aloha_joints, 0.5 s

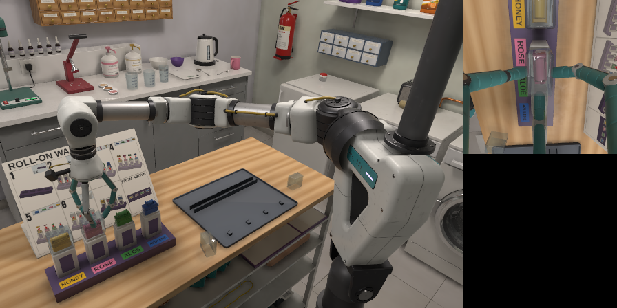R joints 78 38 -68 66 -105 99 -67, 648 -236 178, 0 -1 -100, 4 -100 1, 34, tips 0 -25 198, 20 11 198, -19 10 198. Torso joints 444. Base. Camera 395 517 811, -13 -86 -49, -99 11 6
[1.365, 0.656, -1.194, 1.154, -1.839, 1.722, -1.165, 0.19, 0.000, -0.025, 0.198, 0.020, 0.011, 0.198, -0.019, 0.010, 0.198, 0.444, 0.000, 0.000, 0.000]

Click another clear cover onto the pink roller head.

[1.360, 0.653, -1.195, 1.149, -1.842, 1.716, -1.167, 0.11, 0.001, -0.009, 0.194, -0.001, -0.006, 0.189, -0.004, 0.001, 0.193, 0.444, 0.000, 0.000, 0.000]
